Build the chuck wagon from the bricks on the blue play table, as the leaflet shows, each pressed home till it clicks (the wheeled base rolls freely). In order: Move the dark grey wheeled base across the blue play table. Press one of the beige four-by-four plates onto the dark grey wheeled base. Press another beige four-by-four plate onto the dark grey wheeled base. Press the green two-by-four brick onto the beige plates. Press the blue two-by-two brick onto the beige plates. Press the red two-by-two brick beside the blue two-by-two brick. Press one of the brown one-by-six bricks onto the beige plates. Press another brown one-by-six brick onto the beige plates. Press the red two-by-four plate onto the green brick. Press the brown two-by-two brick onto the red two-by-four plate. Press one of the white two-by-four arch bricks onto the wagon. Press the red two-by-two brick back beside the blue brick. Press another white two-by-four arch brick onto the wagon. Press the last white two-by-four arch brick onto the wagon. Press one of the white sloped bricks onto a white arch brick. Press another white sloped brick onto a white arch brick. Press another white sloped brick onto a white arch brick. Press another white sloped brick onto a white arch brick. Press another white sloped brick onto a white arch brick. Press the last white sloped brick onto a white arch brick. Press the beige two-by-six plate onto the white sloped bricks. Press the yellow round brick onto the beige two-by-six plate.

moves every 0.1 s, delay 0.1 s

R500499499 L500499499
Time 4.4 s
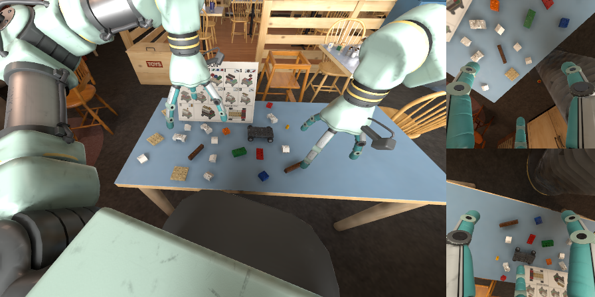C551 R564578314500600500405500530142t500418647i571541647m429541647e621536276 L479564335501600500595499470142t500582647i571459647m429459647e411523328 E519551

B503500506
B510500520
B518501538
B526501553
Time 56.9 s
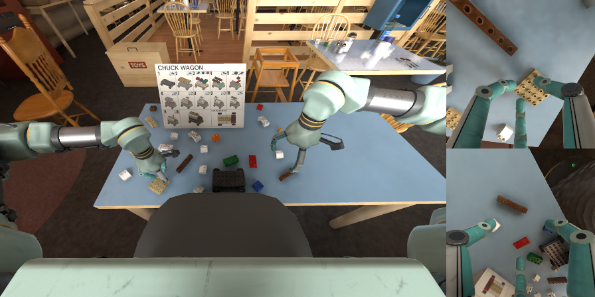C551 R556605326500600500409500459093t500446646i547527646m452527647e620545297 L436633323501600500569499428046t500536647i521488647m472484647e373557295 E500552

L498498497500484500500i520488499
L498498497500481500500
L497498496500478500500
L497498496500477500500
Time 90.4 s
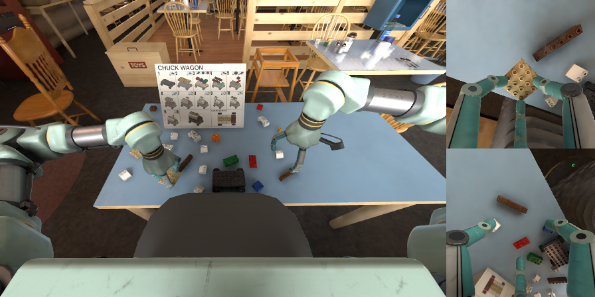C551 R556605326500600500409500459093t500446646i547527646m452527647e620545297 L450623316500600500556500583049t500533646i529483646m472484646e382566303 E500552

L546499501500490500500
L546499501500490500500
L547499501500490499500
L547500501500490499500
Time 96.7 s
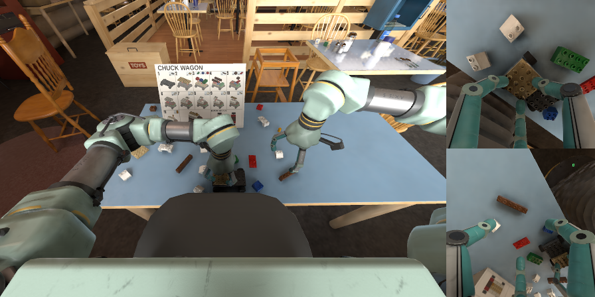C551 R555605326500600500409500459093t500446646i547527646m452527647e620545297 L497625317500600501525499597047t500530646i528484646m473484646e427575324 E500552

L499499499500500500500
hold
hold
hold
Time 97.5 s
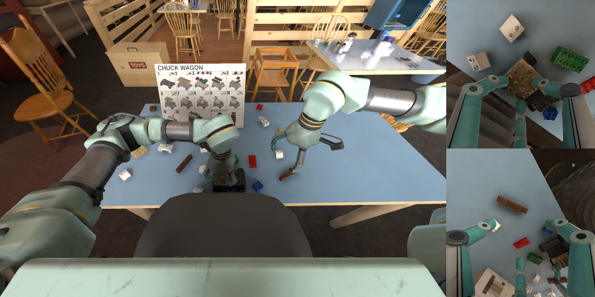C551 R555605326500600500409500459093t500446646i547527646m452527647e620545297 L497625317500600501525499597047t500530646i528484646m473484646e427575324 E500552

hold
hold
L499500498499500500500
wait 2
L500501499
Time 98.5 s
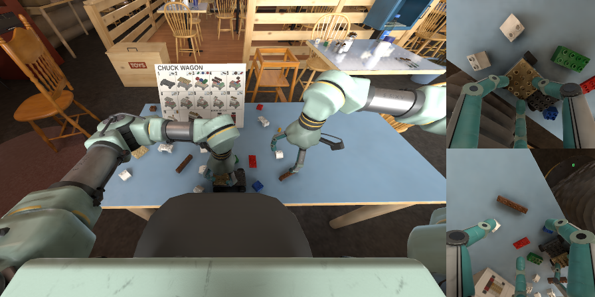C551 R555605326500600500409500459093t500446646i547527646m452527647e620545297 L497625317500600501525499597046t500531646i528485646m473485646e428575324 E500552

L499504499
hold
L498504498
L498505498
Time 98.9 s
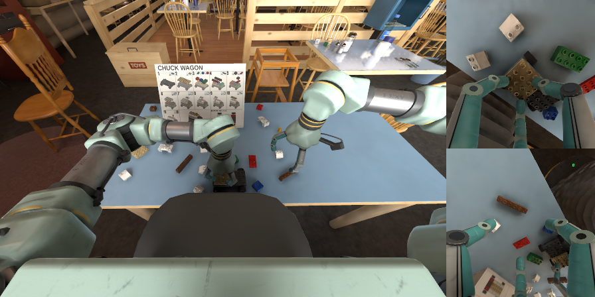C551 R555605326500600500409500459093t500446646i547527646m452527647e620545297 L497625317501600501525499597046t500530646i528485646m473484646e428575324 E500552

hold
hold
L498506499
hold
L498507499
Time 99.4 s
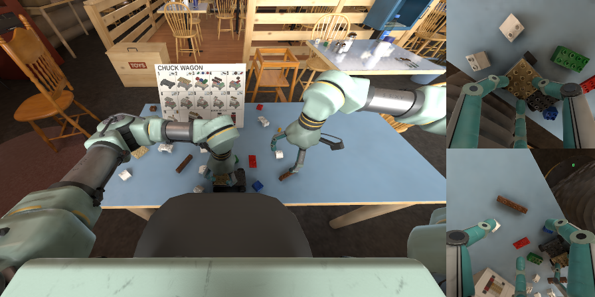C551 R555605326500600500409500459093t500446646i547527646m452527647e620545297 L497625317501600501525499597046t500530645i528485646m473484646e427575324 E500552

hold
L499508499
hold
hold
L498509498
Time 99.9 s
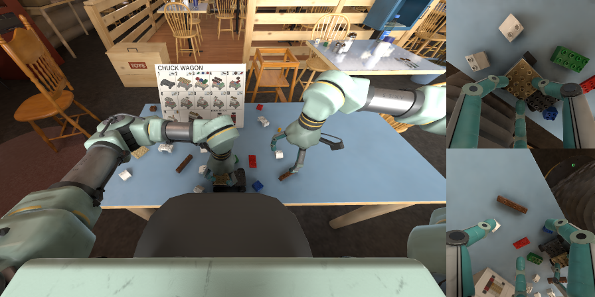C551 R555605326500600500409500459093t500446646i547527646m452527647e620545298 L497626318501600501525498597046t500530645i528484646m473484646e427576324 E500552

hold
L498510498
L497510498
L497511498
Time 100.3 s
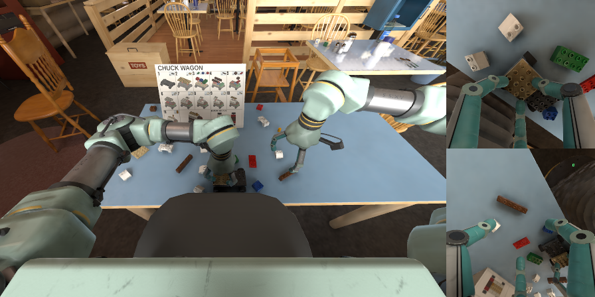C551 R555605326500600500409500459093t500446646i547527646m452527647e619545298 L497626318501600502525498597046t500530645i528484646m473484646e427576324 E500552

hold
L499499500500500500500
L498499499499500501500
hold
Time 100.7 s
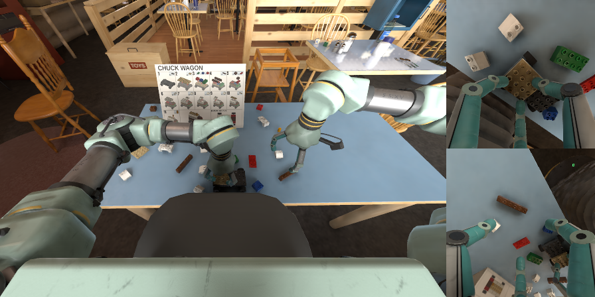C551 R555605326500600500409500459093t500446646i547527646m452527647e619545298 L497626318501600502525498597046t500530645i528485646m473484646e427576324 E500552

hold
hold
hold
L499500498
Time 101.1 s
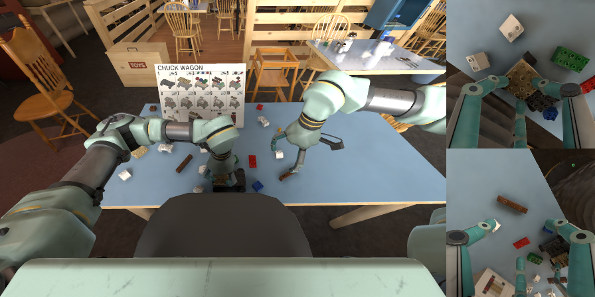C551 R555605326500600500409500459093t500446646i547527646m452527647e620545297 L497625317501600501525499597046t500530646i528485646m473484646e427575324 E500552

L499501498499499501500
hold
L498502498
hold
L499502498499500500500
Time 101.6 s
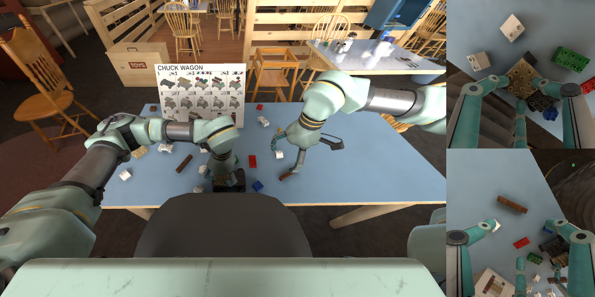C551 R555605326500600500409500459093t500446646i547527646m452527647e620545297 L497625317500600501525499597046t500530646i528485646m473484646e428575324 E500552

L499501499
L499500499
hold
L499499499
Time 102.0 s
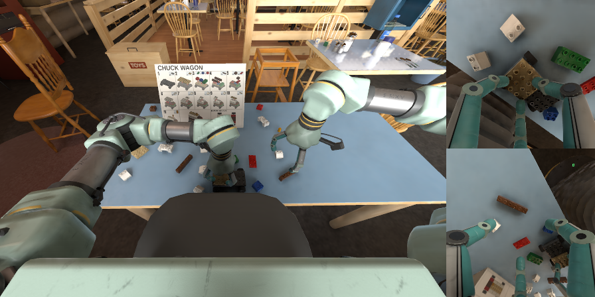C551 R555605326500600500409500459093t500446646i547527646m452527647e620545297 L497625317500600501525499597046t500530646i528485646m473484646e428575324 E500552

L500499499
L501499499
L500498498
L499499497
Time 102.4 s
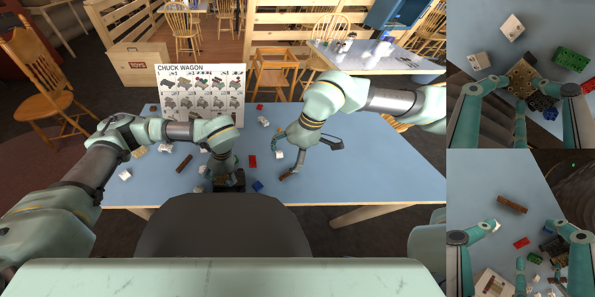C551 R555605326500600500409500459093t500446646i547527646m452527647e620545297 L497625317500600501525499597046t500530646i528485646m473484646e428575324 E500552

L499500497
L499502498
L499503498
L499503499
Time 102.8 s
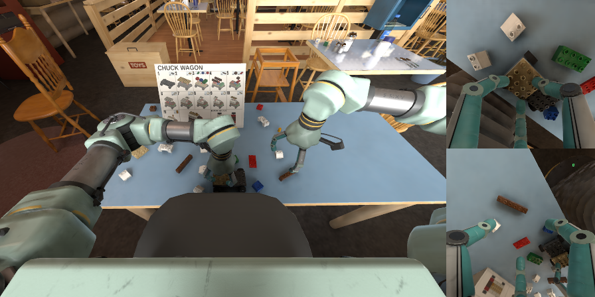C551 R555605326500600500409500459093t500446646i547527646m452527647e620545297 L497625317500600500525500597046t500531646i528486646m473485646e428575324 E500552

hold
L498502499
L497500499
hold
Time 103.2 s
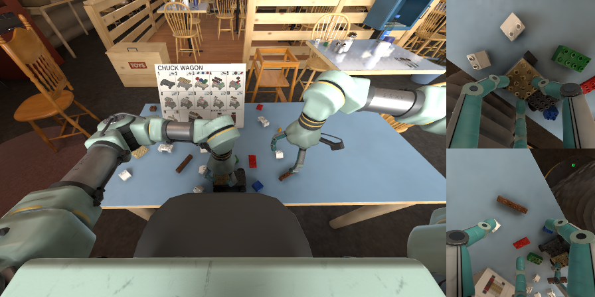C551 R555605326500600500409500459093t500446646i547527646m452527647e620545297 L497625317500600501525499597046t500530646i528486646m473485646e428575324 E500552

L497500500
L497499501
L498499501
L500498501
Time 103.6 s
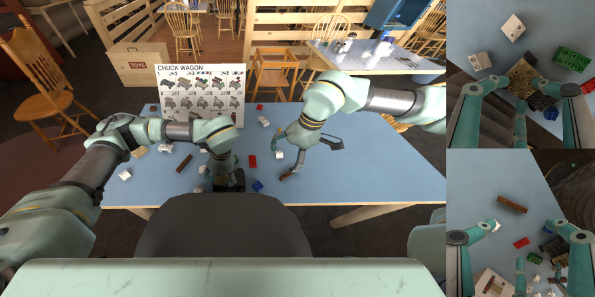C551 R555605326500600500409500459093t500446646i547527646m452527647e620545297 L496625317500600500525500597046t500530646i528485646m473484646e427575324 E500552

L501498502
L500500502
L500501501
L499502500
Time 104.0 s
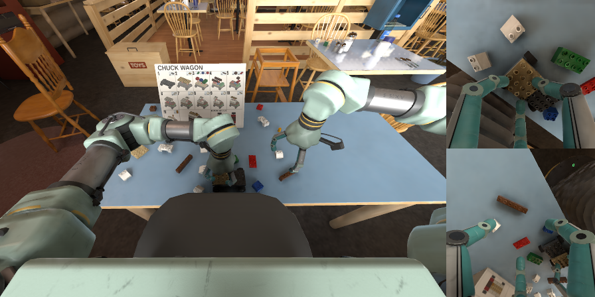C551 R555605326500600500409500459093t500446646i547527646m452527647e620545297 L496625317500600500525500597046t500530646i528485646m473484646e427575324 E500552

L499503500
Lt500501500
L498503499
L499501499
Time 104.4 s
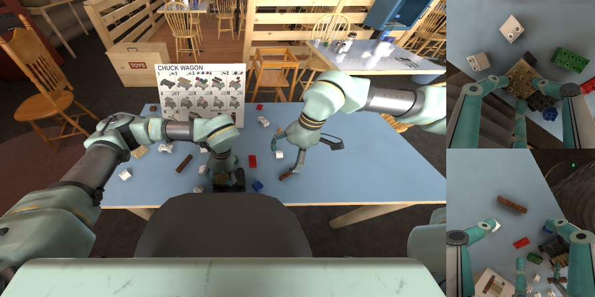C551 R555605326500600500409500459093t500446646i547527646m452527647e620545297 L497625318500600500525500597046t500529645i528485646m472483646e427575324 E500552

L500500500
L500501500
hold
L499502499
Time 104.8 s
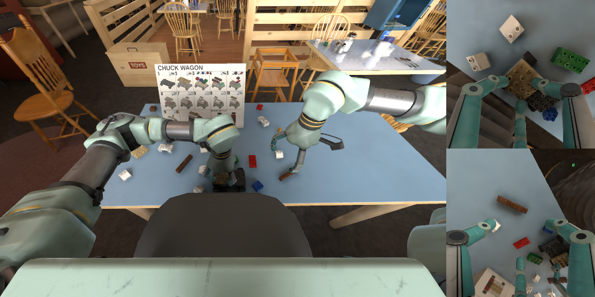C551 R555605326500600500409500459093t500446646i547527646m452527647e620545297 L497625318500600500525500597046t500530645i528485646m472483646e428575324 E500552

hold
L499503499
L500502499
L500501499
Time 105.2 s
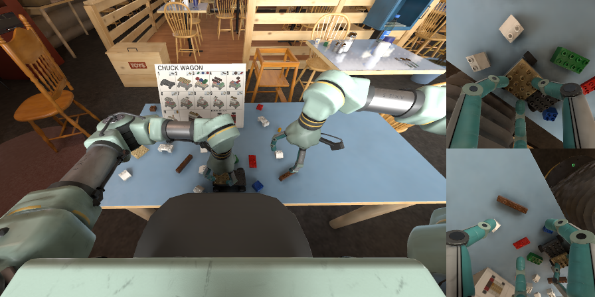C551 R555605326500600500409500459093t500446646i547527646m452527647e620545297 L497625318500600500525499597046t500530645i528485646m472484646e428575324 E500552

L499501499
hold
L499502499
hold
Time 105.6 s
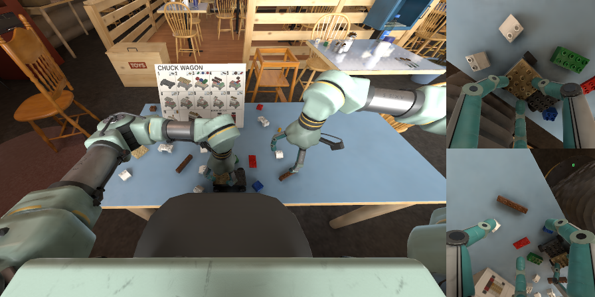C551 R555605326500600500409500459093t500446646i547527646m452527647e620545297 L497625318500600500525500597046t500530645i528485646m472484646e428575324 E500552

L499502498
L500501497
hold
L500500496
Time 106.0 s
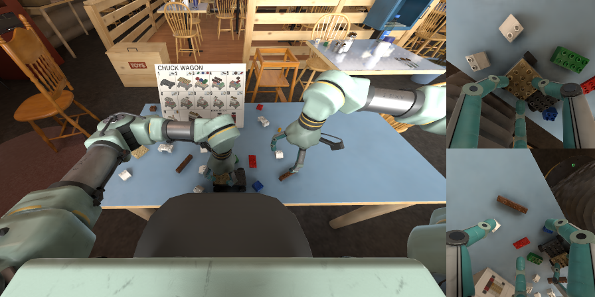C551 R555605326500600500409500459093t500446646i547527646m452527647e620545297 L497625318500600501525499597046t500530645i528485646m473484646e428575324 E500552

L499499496
L498500495
L498499495
L497499496
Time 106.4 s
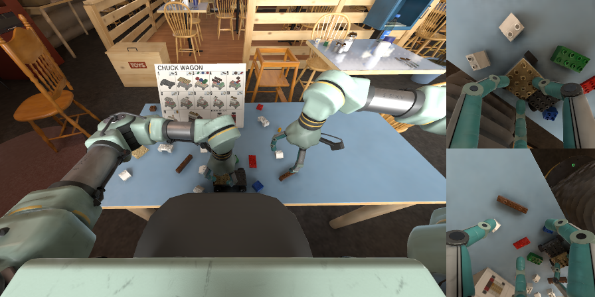C551 R555605326500600500409500459093t500446646i547527646m452527647e620545297 L497625317500600501525499597046t500531645i527486646m473485646e428575324 E500552

hold
L498501498
L499502499
hold
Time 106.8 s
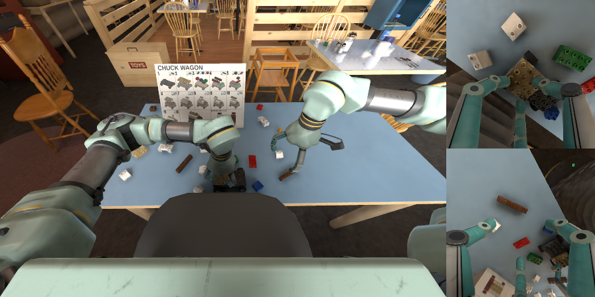C551 R555605326500600500409500459093t500446646i547527646m452527647e620545297 L497625316500600500525500597045t500531646i527486646m474485646e428575324 E500552

hold
L500501500
L498500500
L497500501
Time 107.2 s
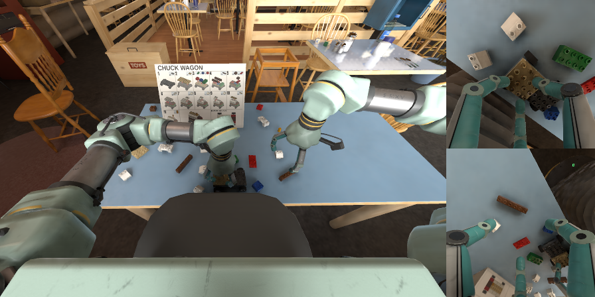C551 R555605326500600500409500459093t500446646i547527646m452527647e620545297 L497625316500600501525499597045t500531645i527486646m474484646e428575324 E500552

hold
L498498501
L498499501
L499499502
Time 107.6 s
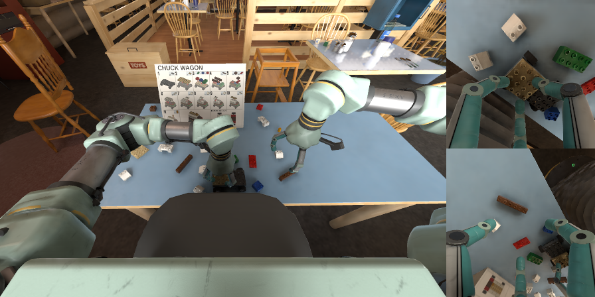C551 R555605326500600500409500459093t500446646i547527646m452527647e620545297 L496625316500600500525500597045t500530645i527485646m474484646e427575324 E500552

L499498503
L500499503
L499500501
L499501500t500497500i497502499m503503499
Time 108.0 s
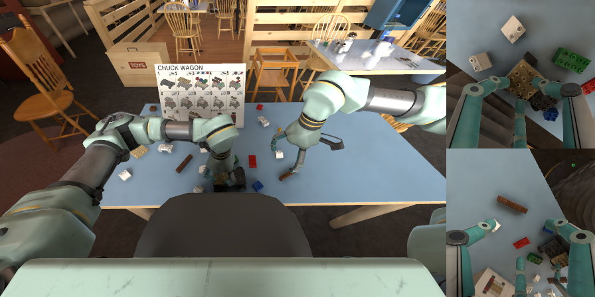C551 R555605326500600500409500459093t500446646i547527646m452527647e620545297 L496625317500600500525500597043t500530646i525485645m475485646e427574324 E500552

L499503499
L499499499t500497500i497502500
Lm502501500
Lt500498500
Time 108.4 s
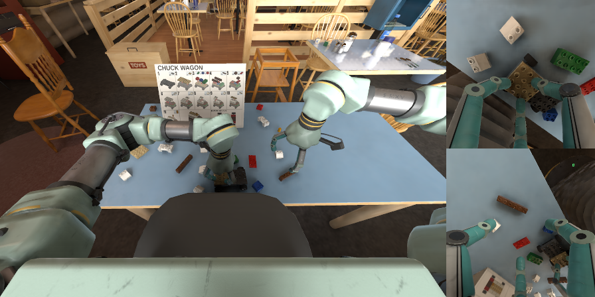C551 R555605326500600500409500459093t500446646i547527646m452527647e620545297 L496625318500600501525499597039t500529645i523486645m477487645e427575324 E500552

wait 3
L499500499
L499499499
hold
hold
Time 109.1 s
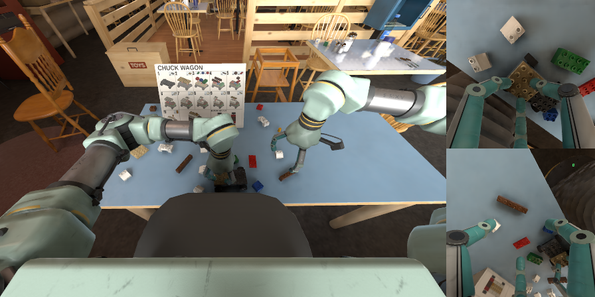C551 R555605326500600500409500459093t500446646i547527646m452527647e620545297 L496625318500600500525500597037t500527645i523487646m477487645e427574324 E500552

hold
hold
Lt500503501i503498501m497498501
L499498499t500509501i509494501m491494501
L499497499t500509501i509494501m490494501
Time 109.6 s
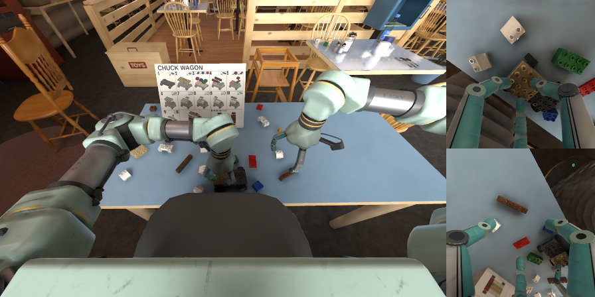C551 R555605326500600500409500459093t500446646i547527646m452527647e620545297 L496625318500600500525500597037t500527646i523487646m477487645e427574324 E500552

L500494500t500509501i505497500m494496501
L500492500m498499500
L500493499t500501500
Lt500499500m501500500
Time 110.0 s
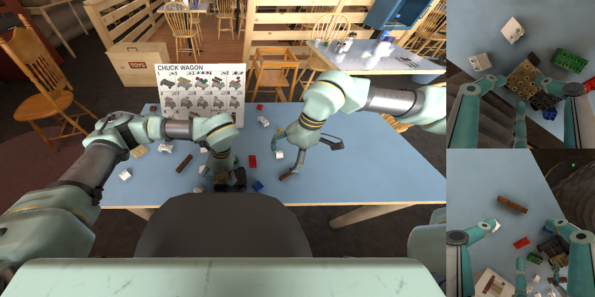C551 R555605326500600500409500459093t500446646i547527646m452527647e620545297 L496624318500600500525500597057t500537647i531482647m468482647e427574324 E500552

hold
L499498499
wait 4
L498499499
hold
hold
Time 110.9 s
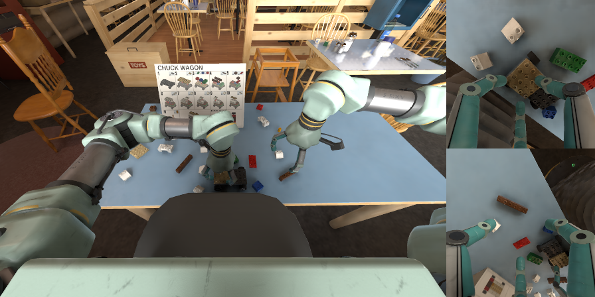C551 R555605326500600500409500459093t500446646i547527646m452527647e620545297 L496623318500600500525500597056t500536647i531482646m469482647e427573324 E500552

hold
L500499501t500496500i497502500m504502500
L501499502t500495500i496502500m504503500
L502499504t500495500i496502500m504503500
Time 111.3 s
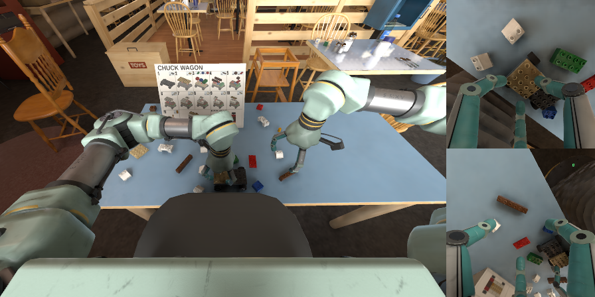C551 R555605326500600500409500459093t500446646i547527646m452527647e620545297 L496623318500600500525500597052t500534647i530483646m471483647e427573324 E500552

L502499504t500495500i496502500m504503500
Lt500495500i496502500m504502500
Lt500495500i496502500m504502500
Lt500495500i496502500m504502500
